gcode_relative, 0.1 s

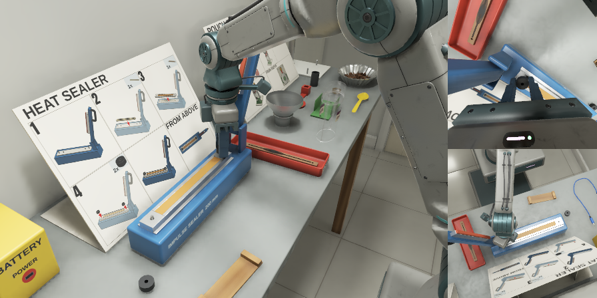R 560 -135 95, 0 0 -100, -67 74 0, 26. Camera 204 443 544, 43 -71 -55, -85 -52 0

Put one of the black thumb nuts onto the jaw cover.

G91 G1 X0.0 Y0.0 Z0.0 A0.0 B0.0 C0.0 S40.6
